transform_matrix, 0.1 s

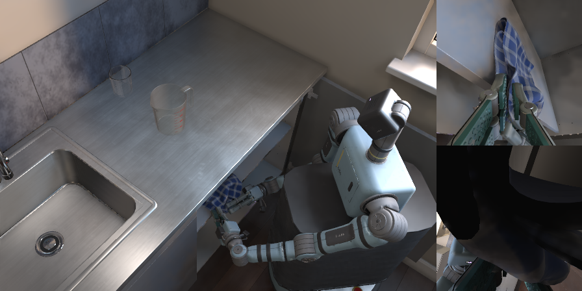R 448 -126 513, 87 48 11, 24 -22 -95, 2. L 505 -91 552, 21 -94 -26, -36 -32 88, 7. Camera 675 782 2090, -11 -61 -78, -99 13 4
right matrix: 0.431 0.237 0.871 0.448 -0.849 -0.219 0.480 -0.126 0.304 -0.947 0.107 0.513; gripper: 0.002
left matrix: 0.908 -0.359 0.215 0.505 0.095 -0.323 -0.942 -0.091 0.407 0.876 -0.260 0.552; gripper: 0.007

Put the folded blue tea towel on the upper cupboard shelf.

right matrix: 0.431 0.236 0.871 0.448 -0.849 -0.220 0.480 -0.126 0.305 -0.946 0.106 0.513; gripper: 0.000
left matrix: 0.909 -0.357 0.214 0.502 0.095 -0.324 -0.941 -0.092 0.405 0.876 -0.261 0.554; gripper: 0.025
